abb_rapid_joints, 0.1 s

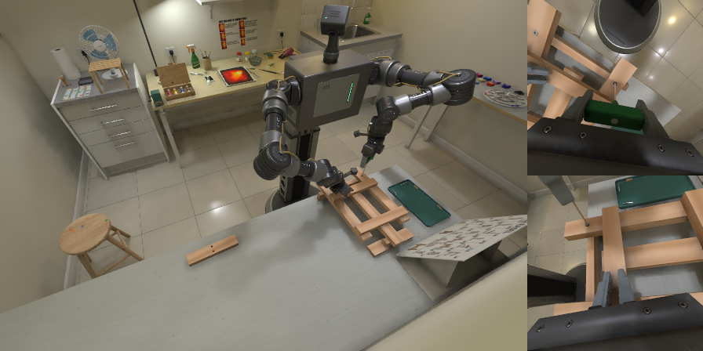R joints 86 33 -121 117 -22 -5 -112, 407 -53 105, -5 65 -76, 100 9 0, 12. L joints 104 8 -111 135 -68 -4 -125, 339 98 173, 1 1 -100, -35 94 0, 75. Torso joints 788. Base. Camera 921 -689 975, -64 26 -73, 40 92 -2
T_ROB_R: MoveAbsJ [86.1,32.7,-120.7,117.3,-22.1,-4.5,-111.8], vmax, fine, tool0;
T_ROB_R: g_MoveTo 11.7;
T_ROB_L: MoveAbsJ [103.7,7.9,-111.3,135.4,-67.6,-4.0,-125.1], vmax, fine, tool0;
T_ROB_L: g_MoveTo 74.9;
Set_torso [787.9];
Set_base [0.0,0.0,0.0];

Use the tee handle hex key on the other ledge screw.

T_ROB_R: MoveAbsJ [85.6,32.2,-121.0,116.6,-22.2,-4.8,-112.0], vmax, fine, tool0;
T_ROB_L: MoveAbsJ [103.7,7.8,-111.4,134.5,-67.5,-3.3,-97.0], vmax, fine, tool0;
T_ROB_L: g_MoveTo 64.9;
